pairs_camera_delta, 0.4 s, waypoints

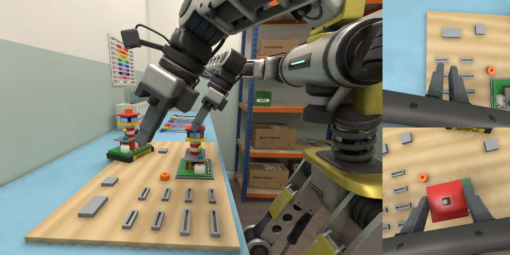R 12 -7 574, -50 84 22, 6 -22 97, 58. L -81 15 331, -48 82 31, 25 -21 95, 10. Base. Camera 274, 0 -98 -22

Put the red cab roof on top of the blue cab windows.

R: position x=-1 y=+2 z=+1 rotation rx=+0.0 ry=-0.5 rz=-0.1 grip=+15 | L: position x=+0 y=+0 z=+0 | base forward=+0 left=+0 turn_left=+0.0
